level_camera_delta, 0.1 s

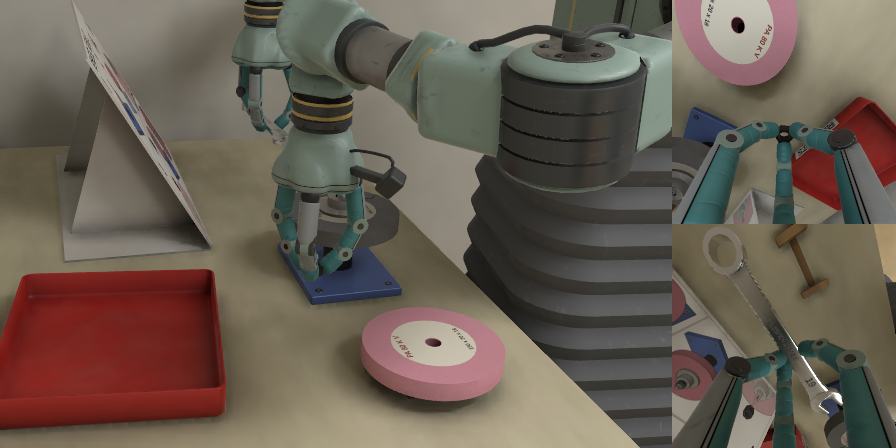R -91 369 1226, 0 100 1, 75 0 -66, 9, tips 0 -5 145, 24 12 146, -5 3 145. L 0 382 777, 0 100 1, -17 1 -99, 15, tips 0 15 146, 13 -7 146, -13 -7 146. Base. Camera 493, 3 40 92, 100 -6 0

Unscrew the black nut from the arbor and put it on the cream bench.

R500500500500500500506t500520486i470484482m527484476 L498570486499500500486t500493496i492505496m510505495 B500500500
